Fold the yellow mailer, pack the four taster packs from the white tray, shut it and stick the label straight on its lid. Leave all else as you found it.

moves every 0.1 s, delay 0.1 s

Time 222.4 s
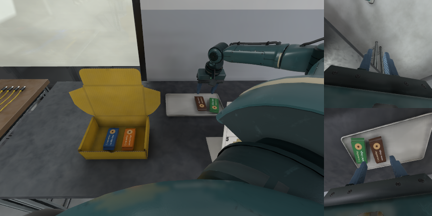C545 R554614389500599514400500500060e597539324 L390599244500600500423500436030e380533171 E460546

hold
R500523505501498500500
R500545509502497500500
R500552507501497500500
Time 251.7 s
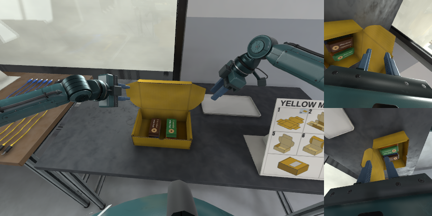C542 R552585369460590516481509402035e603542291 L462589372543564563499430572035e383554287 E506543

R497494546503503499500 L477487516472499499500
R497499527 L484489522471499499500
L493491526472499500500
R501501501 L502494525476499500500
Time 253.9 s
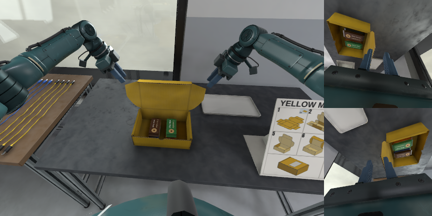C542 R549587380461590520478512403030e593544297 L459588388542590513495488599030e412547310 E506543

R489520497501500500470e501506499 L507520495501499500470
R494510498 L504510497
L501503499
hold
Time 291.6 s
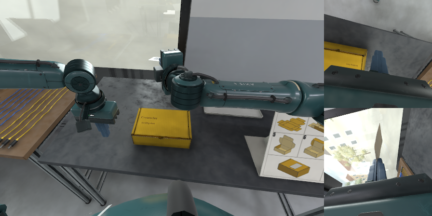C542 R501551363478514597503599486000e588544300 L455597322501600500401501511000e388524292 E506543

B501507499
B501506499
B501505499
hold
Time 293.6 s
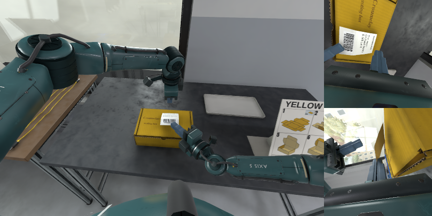C542 R511611347442504581502600497000e605573279 L511602371502597526506474596000e448532317 E506543

hold
hold
L500500500
hold
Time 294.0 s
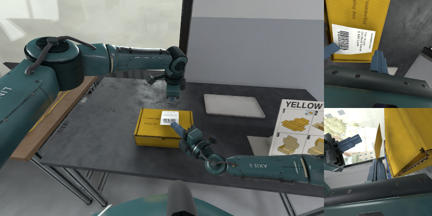C542 R511611347442504581503600497000e605573279 L511602371502596527507473596000e449532317 E506543

hold
R499499500 L499499500
Le500497500
hold
hold
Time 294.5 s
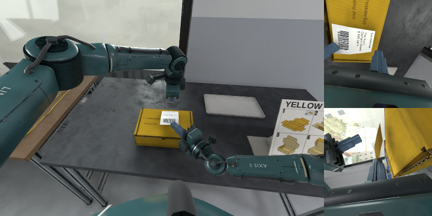C542 R511610347442504581503600497000e605573279 L511602372502596527507473596000e449532317 E506543

hold
R498507500 L500503499
R497514501 L498508498500501500500
R498516501498500500500 L498520499
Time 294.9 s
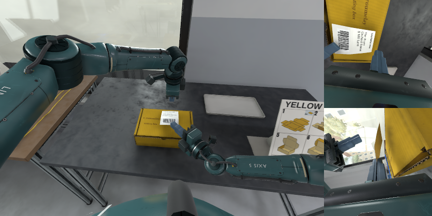C542 R510612347442504581503600497000e604574279 L511602371502596527507473596000e448532317 E506543

R499514500497501499500 L499530500
R500513500495501499500 L500538500e506519500
R500510500494500499500 L500540499e508519500
R500506500 L500534499
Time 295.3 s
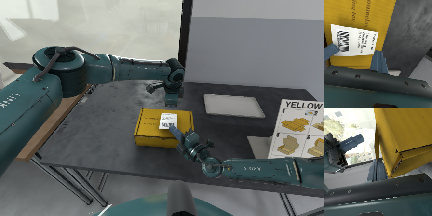C542 R510618347443509581503600491000e603576279 L511615371502596526508474596000e450540317 E506543

R500502499498500499514 L500525499
R500501499500500500509 L500513499
L500505499
R500501500500500500500 L500502500499500500500
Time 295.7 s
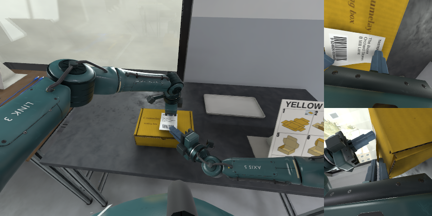C542 R510619347442511581504599489008e603576279 L511624371502596527508473596000e451543317 E506543

R501500499
R507499492
R512500482e513495491
R506501470498500498500
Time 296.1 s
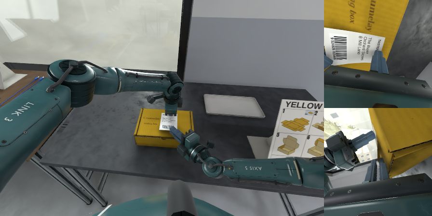C542 R512619345443511581504599489008e606575277 L511624371502597526508474596000e452543317 E506543

R495502465497499496492
R486503470496499494500
R484504483496500494500
R488512493495500495500
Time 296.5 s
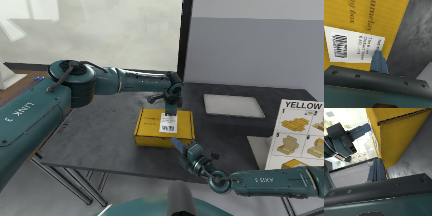C542 R509620332443519580510598484000e606575277 L511624371502597526508474596000e451544317 E506543

R495520500495500496500e491502507
R500517506
R501506510 L500503499
R501501508499500500500 L499503493497500500500
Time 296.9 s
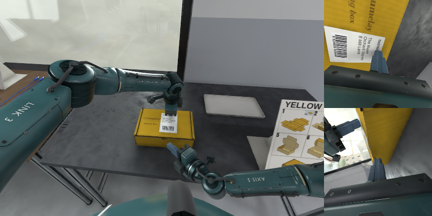C542 R507626333444525579515597479000e603576279 L511624371502597526508474596000e451544317 E506543

L499504485494500500500
R500500501 L498505476491500501500
L498505468488500501500
L497506463486500502500
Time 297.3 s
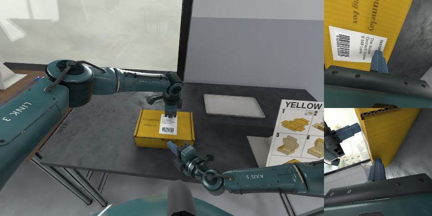C542 R507626334444526578515597479000e603576279 L510624365502598518508481598000e449544317 E506543

L497506463486500501500
L497506462488501501500e491498500
L497503465492501501500
L498492476
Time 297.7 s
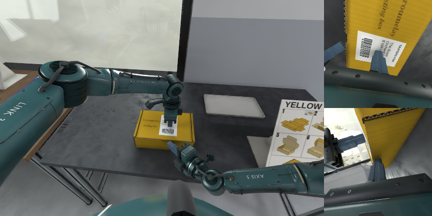C542 R507626334444526578515597479000e603576279 L509625351501600503508497600000e446543318 E506543

L499481490
L500482499
L500491500499500500500
hold
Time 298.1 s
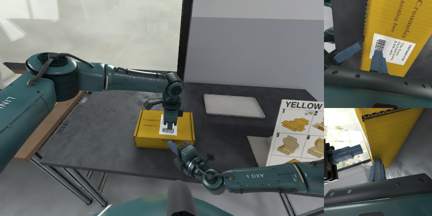C542 R507626334444526579515597479000e603575279 L509619347500600501509499600000e444539318 E506543

hold
hold
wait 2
R500501500
hold
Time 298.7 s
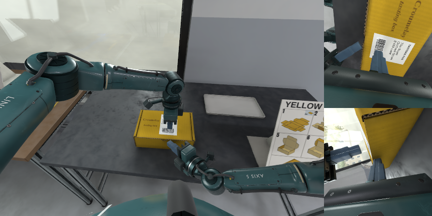C542 R507626334444526579515597479000e603576279 L508619347500600500508500600000e444539318 E506543

hold
hold
R513487490496500497540 L498474500500500500540
R526472481491500493540 L492450499500500500540
R533462478489500492540e534450494 L473447497500500500540e467468497
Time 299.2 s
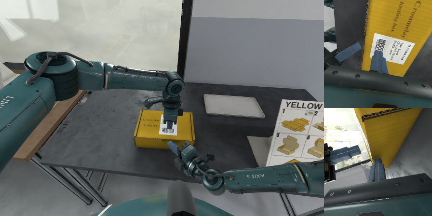C542 R511623331445531578517595475000e609569277 L508612346500600500508500600007e441534317 E506543

R531462480489500492540e530447493 L453466494500500500540e452475493
R530462483489500492540e527445488 L439481495500500500540e443484487
R528464484489500492540e523447484 L435488494e441490482
R518477489493500495540e514466488 L434492493e443494478
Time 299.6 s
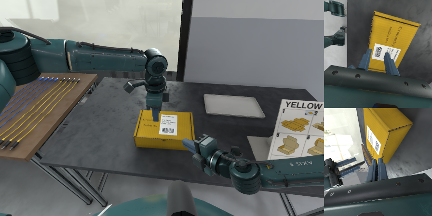C542 R524607324449548571528587461013e621547273 L489599345501600501509499600043e419526313 E506543

R508490496497500498540e505486495 L437493493e448496476
R501499500499500500534e500496500 L460496496
L485499499
hold
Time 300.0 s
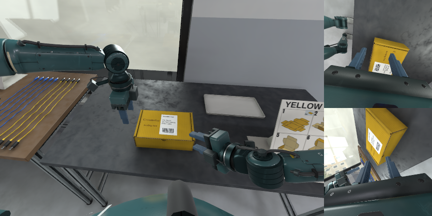C542 R527603322451553569531585457049e622543272 L468597342501600501509499600060e404526306 E506543

L501501500
hold
hold
hold
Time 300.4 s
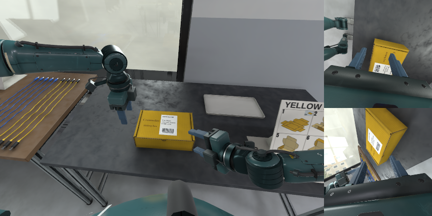C542 R527603322451553569531585457060e622544272 L468597342500600500509499600060e404526306 E506543

hold
hold
hold
hold
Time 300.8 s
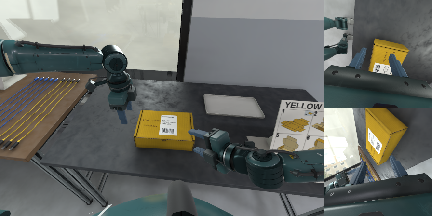C542 R527603322451553569531585457060e622544272 L468597342500600500509500600060e404526306 E506543

hold
hold
hold
hold
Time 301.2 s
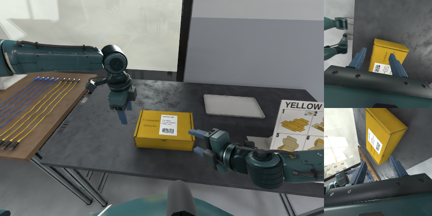C542 R527603322451553569531585457060e622544272 L468597342500600500509499600060e404526306 E506543

done
